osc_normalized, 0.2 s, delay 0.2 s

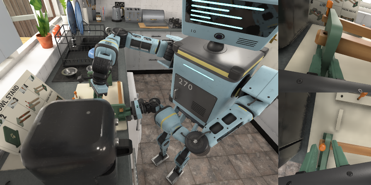R 539 -267 166, 25 -2 -97, -11 -99 -1, 32. L 432 -211 54, 85 -48 -21, -49 -87 -1, 14. Base. Camera 724 281 708, -50 -57 -65, -78 62 5

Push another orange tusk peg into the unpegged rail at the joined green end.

[0.139, -0.221, -0.099, 0.010, 0.041, -0.168, 0.34, 0.000, 0.000, 0.000, 0.000, 0.000, 0.000, 1.00, 0.000, 0.000, 0.000]
